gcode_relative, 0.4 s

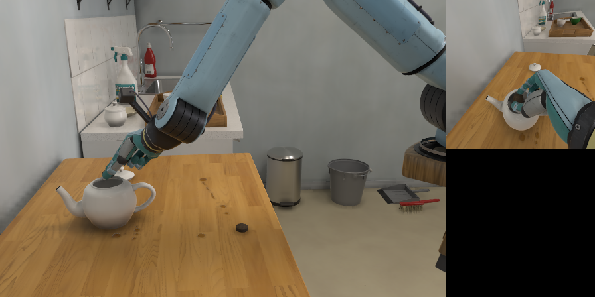R 764 408 127, 45 54 -72, 78 -63 1, 11, tips 16 28 125, 15 64 126, 7 44 67, -10 41 60, -22 41 54. Camera 4 852 455, 65 -69 -32, -73 -69 -1

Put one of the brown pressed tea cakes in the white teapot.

G91 G1 X0.9 Y0.6 Z-8.8 A0.0 B0.0 C0.0 S0.0
